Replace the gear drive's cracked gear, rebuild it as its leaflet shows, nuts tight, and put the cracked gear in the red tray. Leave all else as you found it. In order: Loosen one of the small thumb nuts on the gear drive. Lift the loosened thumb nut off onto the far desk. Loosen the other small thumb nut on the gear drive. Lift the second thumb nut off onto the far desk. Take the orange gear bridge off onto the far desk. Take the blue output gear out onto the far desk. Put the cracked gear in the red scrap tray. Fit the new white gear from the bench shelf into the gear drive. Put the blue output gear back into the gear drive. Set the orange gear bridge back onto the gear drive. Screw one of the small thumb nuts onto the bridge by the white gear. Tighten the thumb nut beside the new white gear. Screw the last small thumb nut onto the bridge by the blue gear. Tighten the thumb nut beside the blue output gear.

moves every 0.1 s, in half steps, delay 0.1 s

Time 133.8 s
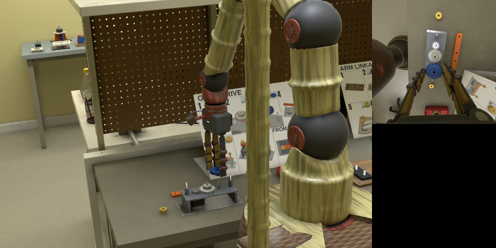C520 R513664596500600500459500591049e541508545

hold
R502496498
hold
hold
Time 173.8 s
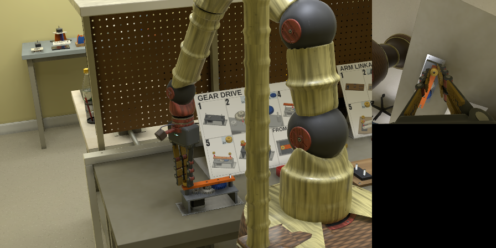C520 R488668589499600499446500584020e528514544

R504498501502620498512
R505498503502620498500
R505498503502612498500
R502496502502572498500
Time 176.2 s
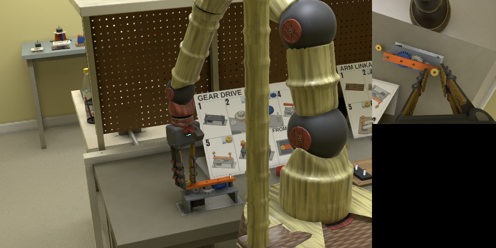C520 R488669589500600500426500433032e528514544

R502496500498382502500
R502496498500382502500
R504496497500382502500
R504496497500382500500
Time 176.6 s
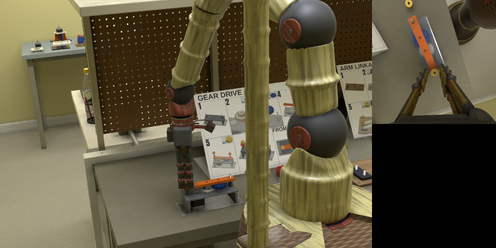C520 R489669589500600500506500400032e528514544

R502496500500382500500
R502498500498380500500
R502498500498380500500
R502498500498382502500
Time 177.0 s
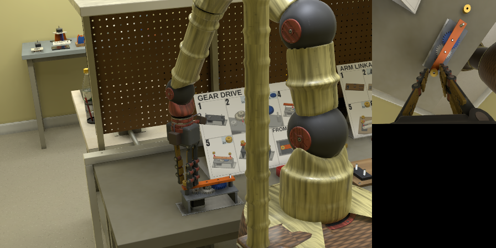C520 R489669589501600500582499442032e528514544

R502496500500382502482
R504496499500382502500
R504496497500390502500
R502498498498432500500
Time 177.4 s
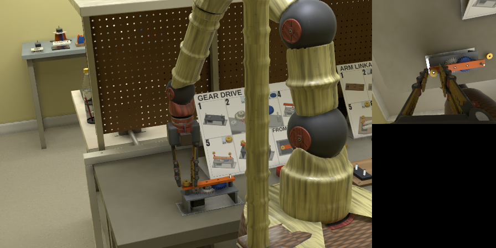C520 R489669589500600500596500527031e528514544

R502496500500484500500
R504496499500546500500
R504496501502594500500
R504496501502616498500
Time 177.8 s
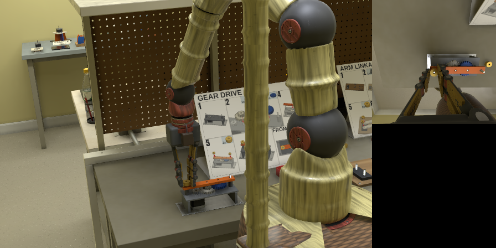C520 R488669589500600500597500523020e528514544

R504496501500622498500
R504496501500622500490
R504496501502620500500
R504496499502620498500
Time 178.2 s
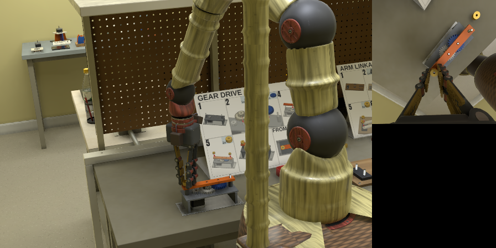C520 R488669589500600500579500438020e528514544

R504496499502622498500
R504496501502622500500
R504496501500620500500
R504496501500620500500
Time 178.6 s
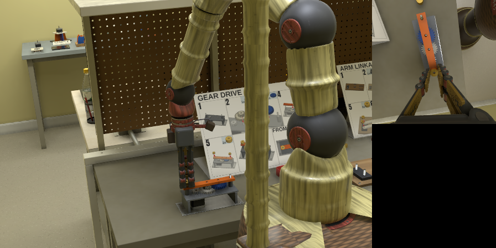C520 R488669589500600500501500400020e528514544

R502496502502620498500
R502496502502620498500
R502496502502620500500
R502496502502620500500
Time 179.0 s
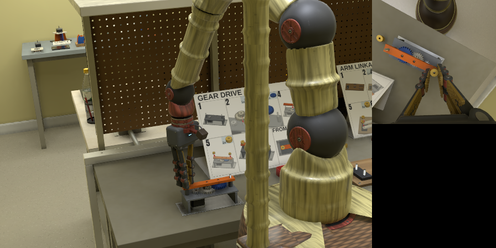C520 R488669589500600499422500437020e528515544

R502496502502620500500
R502496502502620500500
R502496502502620498500
R502496502502620498500
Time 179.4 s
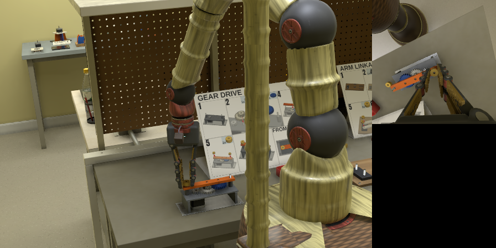C520 R488669589500600499402500521020e528515544

R502496502502620498500
R505496503502620498500
R505496503502620498500
R505496503502620498500
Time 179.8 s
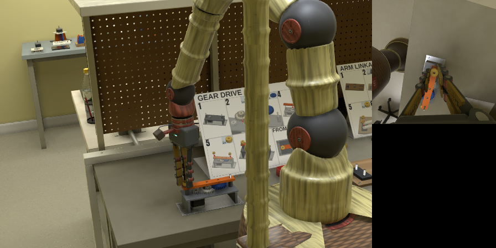C520 R488669589500600499455501590020e528515544

R505496503502620498512
R505496503502620498500
R505496503502612498500
R505496503502572498500
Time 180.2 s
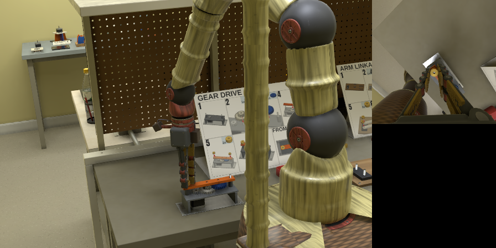C520 R488669589499600499541501591020e528515544

hold
hold
hold
R504496499502500500500
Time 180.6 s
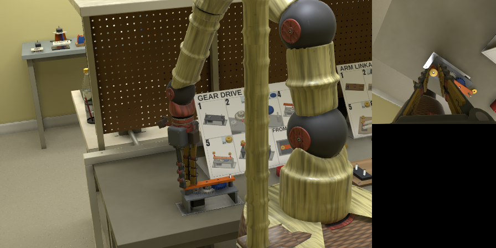C520 R489669589500600499560501580028e528515544

hold
hold
hold
hold
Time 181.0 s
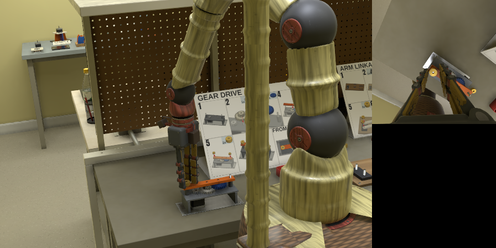C520 R489669589500600500559500580032e528514544

R502498500500452500500
R502498500498402500500
R502496498498382500500
R502496500500382502500
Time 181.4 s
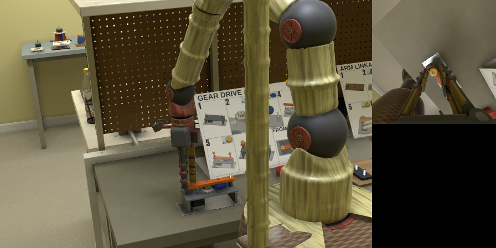C520 R489669589500600500517500599032e528515544

R502496500500382502500
R504496497498380500500
R504496497498380500500
R502498500498382500500
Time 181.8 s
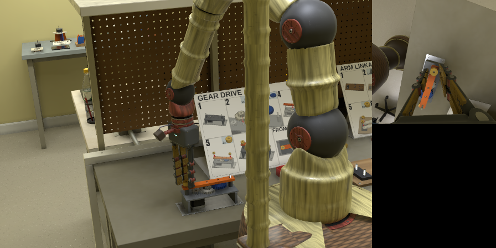C520 R489669589500600500433500574032e528515544

R502498500498382502500
R502496500498382502500
R504496499500382502500
R504496499500380500500
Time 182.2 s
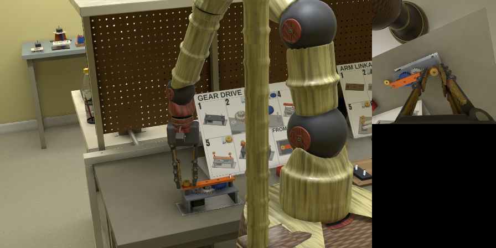C520 R488669589500600500400500494032e528515544

R502498500500380500500
R502498500498382500500
R502498500498382500500
R502496500500382502500
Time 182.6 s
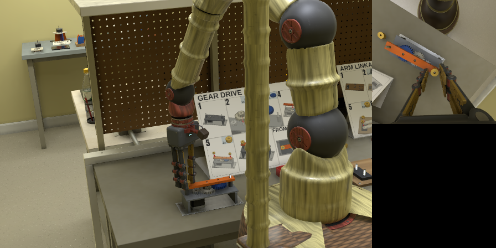C520 R489669589501600500442500418032e528515544

R502496498500382502500
R504496497500382502500
R504496499498380500500
R502498500498380500500
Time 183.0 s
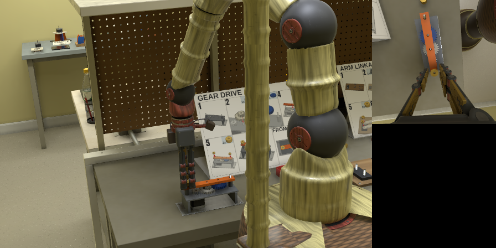C520 R489669589500600500528500404032e528515543

R502498500500382500500
R502496500500382502500
R502496498498382502500
R504496497498382500482
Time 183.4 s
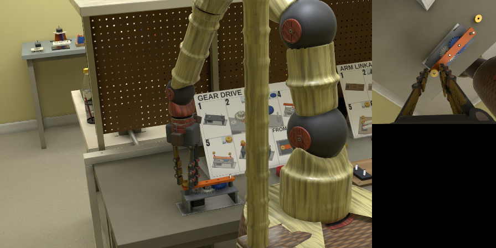C520 R488669589500600500592500462032e528515544

R504498499500382500500
R502496500500390502500
R502496500500430502500
R502496500500484500500
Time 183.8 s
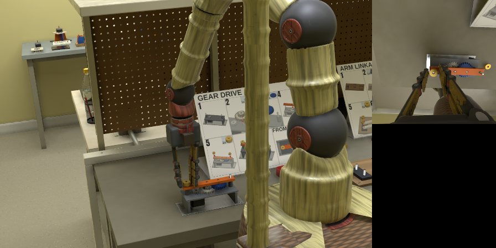C520 R488669589500600500591500542028e528515544

R504498497500546500500
R506498499500594500500
R506498499500616500500
R506498499500622498500
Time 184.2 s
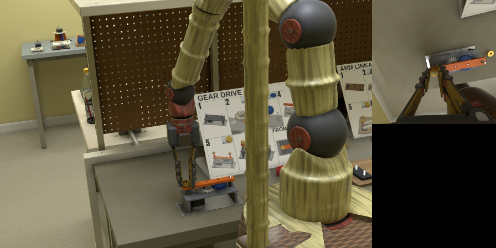C520 R488669589500600500600500501020e528515543

R504496499500622498490
R504496499502620498500
R504496499502620498500
R502496500500620500500
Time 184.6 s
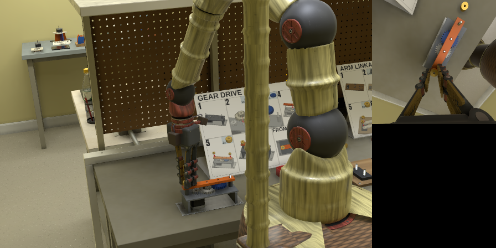C520 R489669589500600500563500422020e528515543

R502496500500618500500
R502496500502618500500
R502496500502620500500
R502496502502620500500
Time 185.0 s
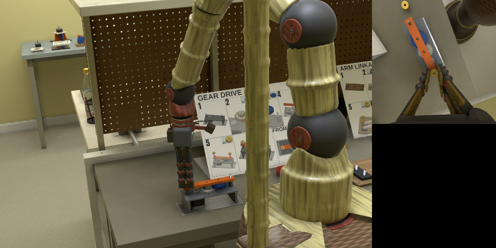C520 R489669589500600500478500402020e528515544

R502496502502618500500
R502496502502618500500
R503496504502618500500
R503496504502620500500
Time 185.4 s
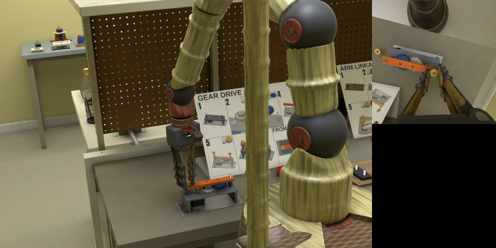C520 R488669588500600500410500456020e528515544

R503496504502622500500
R503496504502622500500
R504494501502622500500
R502494502502620498500
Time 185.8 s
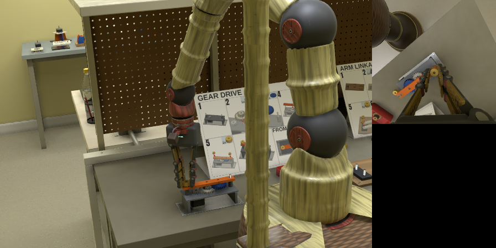C520 R489669589500600500409500542020e528515544

R502494502502620498500
R505494503502622500500
R507494505502624500500
R503494504502620500490
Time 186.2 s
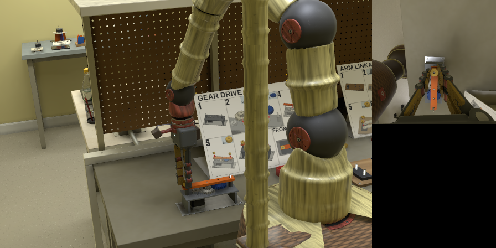C520 R488669589500600500477500597020e528515544

R504494501502620498490
R506494501502614498490
R505494503502572500500
R505494503500526500500
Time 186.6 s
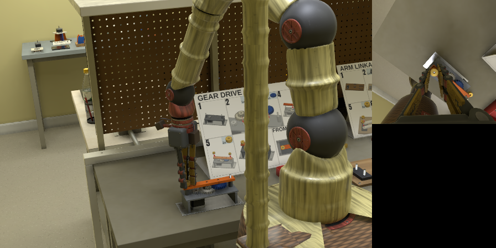C520 R488669589500600500556500583020e528515543

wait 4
R505494503500500500516
R505492503
hold
hold
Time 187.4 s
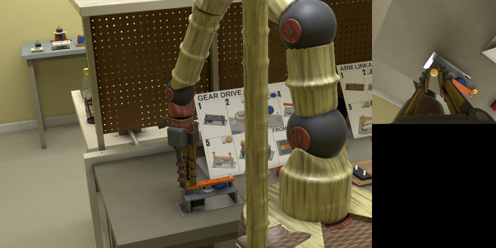C520 R488669589500600499560501580020e528515544

hold
hold
hold
hold
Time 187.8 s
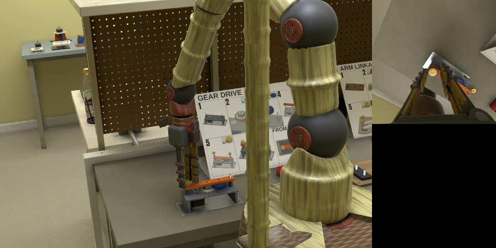C520 R489668589500600500560501580036e529515544

hold
hold
hold
R504476497500496500500
R506460499500488500500
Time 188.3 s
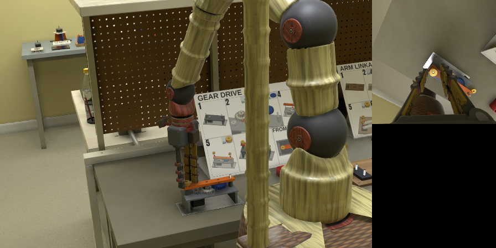C520 R489669589500600500560500580036e528515544

R523462506500462500500
R547478512500434500500
R568488518500416500500
R581494522498406500500e531490515
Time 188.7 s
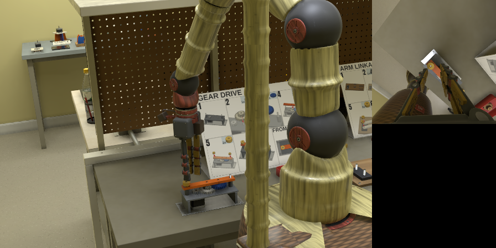C520 R493662590500600500535500594036e533511541

R585498524498402500500
R584498526500400502500
R585498522500402500500
R585496522500402500500
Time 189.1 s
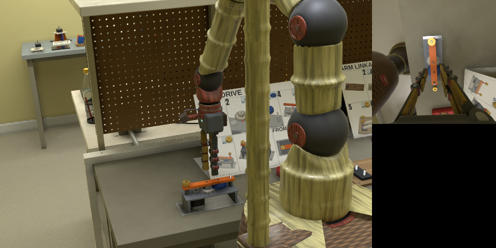C520 R511662596499600500464500593036e542509543

R583496524502402500500
R583498524502402498500
R581502522500400498500
R573514522500398498500
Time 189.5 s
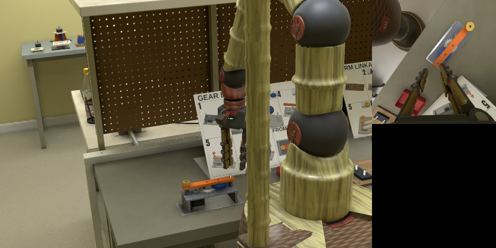C520 R529662601499600500411499545036e550508544

R558528518502400500500
R534542508502408500500
R514550502500424498500
R504544499502446498500
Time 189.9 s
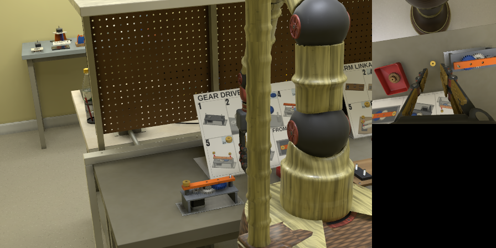C520 R541668605499600500404499473036e554511550

R500534498502468500500
R501526496500486500500
R501520496
hold
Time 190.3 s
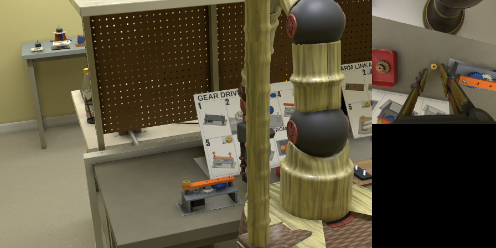C520 R542677605500600499415500448036e553516557

hold
hold
hold
R502498500
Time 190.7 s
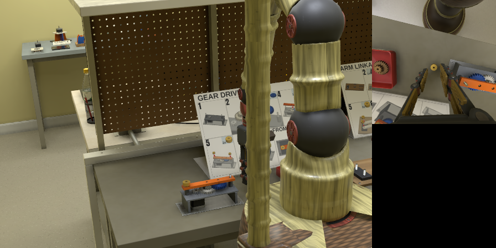C520 R542678605500600499415500448036e552517558

hold
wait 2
R502518498
R504538497
R504544497
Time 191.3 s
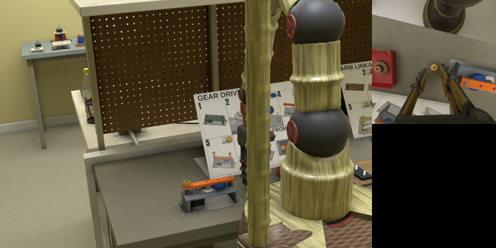C520 R542680605500600500415500448036e552518559

R502534500502500500478
R502518500
R502504498
hold
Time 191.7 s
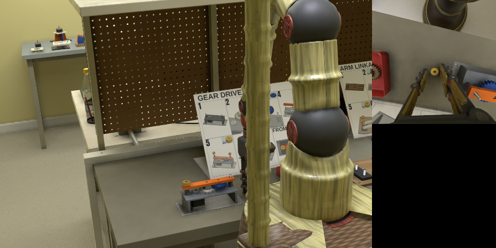C520 R542688606501600500415500448036e551524564

hold
hold
hold
hold
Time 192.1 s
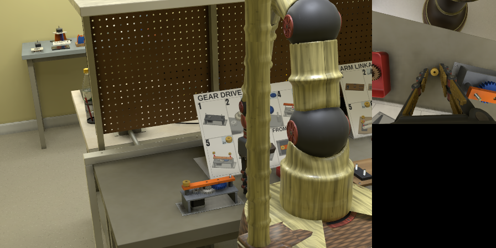C520 R542688605500600500415501448029e551524564

hold
hold
hold
R502482498500490500490
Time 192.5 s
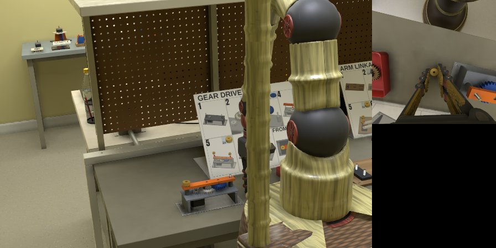C520 R542688605501600500415500448020e551524564

R502466498500474500500
R500454500500450502500
R500450500498428502500
R502446500498412500500
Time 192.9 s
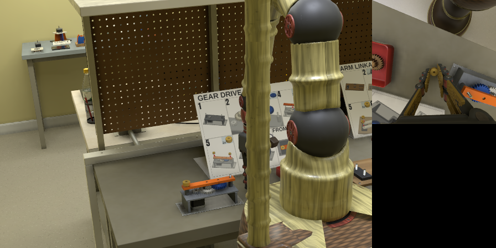C520 R542682605500600501427500432020e552520560

R500442500500402500500
R498440500500398500500
R497444496498398500500
R489452496498398500500
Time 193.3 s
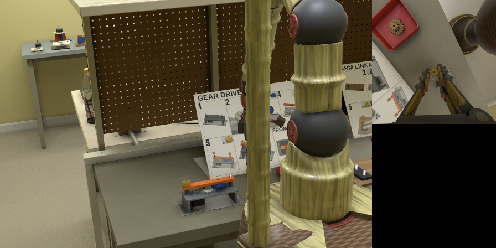C520 R542670605500600500490500401020e554512552

R481460493500398500500
R472470491500398502500
R465476488498398502500
R457486485498398500500
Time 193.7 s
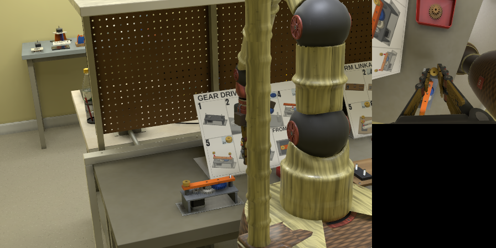C520 R538662604500600501562500422020e553508545

R453492484498400502500
R454498484498410502500
R461498487500424502500
R472502489500442502500
